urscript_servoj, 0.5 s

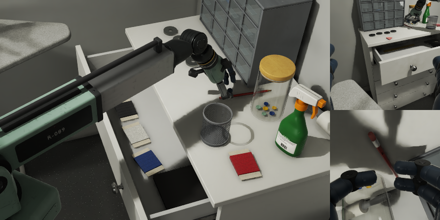R joints 23 90 219 -17 -59 -37, 731 -523 992, 38 -43 -82, 90 38 22, 20, tips 0 -19 128, 12 18 129, -12 18 129. L joints 35 84 175 85 -101 -12, 631 288 1110, 40 -91 -7, -92 -39 -10, 126, tips 0 75 145, 12 -74 147, -12 -74 147. Torso joints 680. Camera -382 -784 2002, 65 28 -70, 42 -90 3
servoj([0.4001, 1.5768, 0.219, -0.2886, -1.0364, -0.6535]) # right
rq_move(215) # right
set_thumb([0.000, -0.019, 0.128]) # right
set_index([0.012, 0.018, 0.129]) # right
set_middle([-0.012, 0.018, 0.129]) # right
servoj([0.6144, 1.4659, 0.175, 1.4780, -1.7657, -0.2170]) # left
rq_move(0) # left
set_thumb([0.000, 0.075, 0.145]) # left
set_index([0.012, -0.074, 0.147]) # left
set_middle([-0.012, -0.074, 0.147]) # left
set_torso([0.680])

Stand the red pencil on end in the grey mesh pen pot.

servoj([0.4154, 1.5173, 0.238, -0.2903, -0.9719, -0.6512]) # right
rq_move(205) # right
set_thumb([0.000, -0.022, 0.130]) # right
set_index([0.012, 0.020, 0.131]) # right
set_middle([-0.012, 0.020, 0.131]) # right
